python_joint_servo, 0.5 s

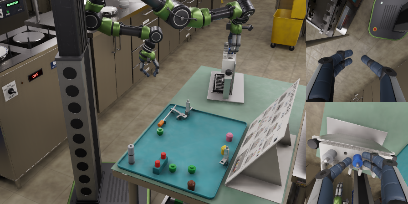R joints -22 46 49 38 -86 108, 656 88 1116, -6 -3 -100, 10 -100 3, 26, tips 0 -22 145, 12 20 146, -12 21 146. L joints 2 -27 109 0 -110 0, 249 228 911, 19 1 -98, -98 -4 -19, 20, tips 0 19 145, 12 -18 147, -12 -18 147. Torso joints 841. Base. Camera 260 -1524 1772, 0 86 -51, 100 0 0
right.servo_j([-0.392, 0.805, 0.852, 0.657, -1.498, 1.892])
right.gripper.move(0.026)
right.move_thumb(0.000, -0.022, 0.145)
right.move_index(0.012, 0.020, 0.146)
right.move_middle(-0.012, 0.021, 0.146)
left.servo_j([0.035, -0.479, 1.900, 0.001, -1.922, 0.006])
left.gripper.move(0.020)
left.move_thumb(0.000, 0.019, 0.145)
left.move_index(0.012, -0.018, 0.147)
left.move_middle(-0.012, -0.018, 0.147)
torso.move(0.841)
base.move(0.000, 0.000, 0.000)

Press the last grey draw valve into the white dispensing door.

right.servo_j([-0.388, 0.790, 0.948, 0.655, -1.565, 1.939])
right.gripper.move(0.027)
right.move_index(0.012, 0.022, 0.147)
left.gripper.move(0.021)
